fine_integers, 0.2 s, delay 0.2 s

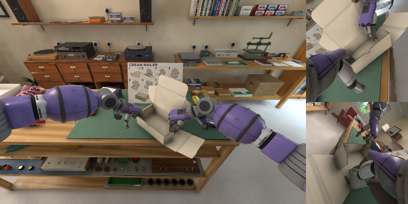R 563 -109 888, 20 5 -98, 25 96 10, 0, tips 30 52 120, 17 52 124, 6 45 62, -10 44 56. L 571 96 910, 1 3 -100, -64 76 2, 51, tips 15 -1 124, 15 -92 125, 6 -43 75, -10 -40 66. Base. Head 0 38. Camera 153 0 1372, 79 0 -62, 0 -100 0
56286,-10887,88812,3876,29234,1115,0,2965,5175,12031,1663,5242,12419,647,4488,6222,-1011,4359,5611,57114,9621,90955,-10724,29351,354,5105,1490,-147,12414,1472,-9171,12525,586,-4332,7461,-993,-3999,6617,0,0,0,12,6635

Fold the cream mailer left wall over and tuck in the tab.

58048,-9592,88573,3258,29322,1313,0,2080,8076,10128,2558,1468,9832,643,4486,6223,-1009,4362,5604,55138,11360,90832,-10667,29431,342,5082,1484,-138,12405,1475,-9194,12523,586,-4363,7499,-995,-3998,6627,-8,-21,-3,-9,6635
